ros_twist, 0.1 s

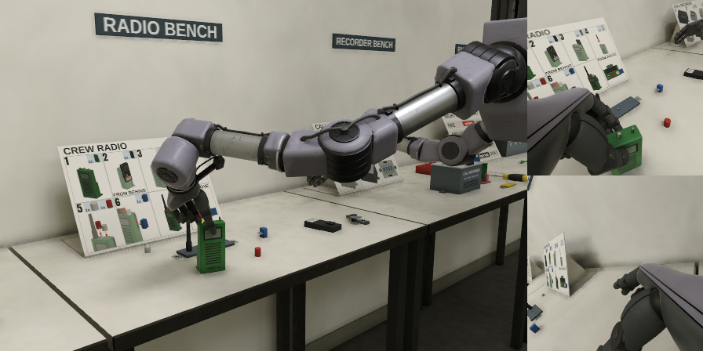R 667 -6 905, -27 82 -50, 95 31 0, 96, tips 15 -12 123, 26 105 124, 5 106 125, -16 106 122, -40 102 103. L 452 611 909, -12 -41 -91, -96 29 -1, 20, tips 15 -26 125, 22 -61 126, 5 -62 126, -11 -40 66, -27 -38 60. Base. Camera -443 1210 1229, 75 -64 -19, -65 -76 -1

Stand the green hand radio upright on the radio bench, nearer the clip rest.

right_twist: {linear: {x: 0.000, y: 0.000, z: 0.000}, angular: {x: 0.00, y: 0.00, z: 0.00}}
right_gripper: {position: 0.096}
right_thumb: {thumb_x: 0.000, thumb_y: 0.000, thumb_z: 0.000}
right_index: {index_x: 0.000, index_y: 0.000, index_z: 0.000}
right_middle: {middle_x: 0.000, middle_y: 0.000, middle_z: 0.000}
right_ring: {ring_x: 0.000, ring_y: 0.000, ring_z: 0.000}
right_little: {little_x: 0.000, little_y: 0.000, little_z: 0.000}
left_twist: {linear: {x: 0.000, y: 0.000, z: 0.000}, angular: {x: 0.00, y: 0.00, z: 0.00}}
left_gripper: {position: 0.004}
left_thumb: {thumb_x: 0.009, thumb_y: -0.119, thumb_z: -0.043}
left_index: {index_x: -0.006, index_y: 0.056, index_z: -0.023}
left_middle: {middle_x: 0.000, middle_y: 0.055, middle_z: -0.028}
left_ring: {ring_x: 0.000, ring_y: 0.000, ring_z: -0.019}
left_little: {little_x: 0.000, little_y: 0.000, little_z: -0.014}
cmd_vel: {linear: {x: 0.000, y: 0.000}, angular: {z: 0.00}}
